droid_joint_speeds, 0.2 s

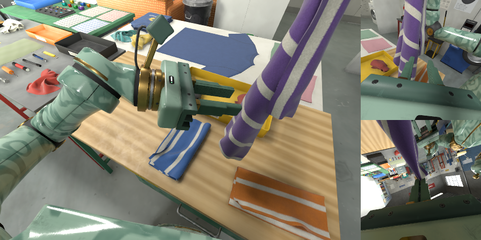R joints 83 20 -5 96 161 -134 -130, 396 -130 1425, -9 92 -38, -99 -3 14, 2. L joints 52 31 -43 144 78 -67 36, 331 -37 1215, 24 -94 -24, -97 -24 0, 32. Torso joints 376. Base. Head 10 52. Camera 127 13 1406, 61 11 -79, 17 -99 0

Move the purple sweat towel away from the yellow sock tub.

[0.00, 0.00, 0.00, 0.00, 0.00, 0.00, 0.00, 0.96, -0.33, 0.01, -0.01, -0.08, -0.03, 0.39, -0.59, 0.66, 0.000, 0.000, 0.000, 0.00, 0.00, 0.00]
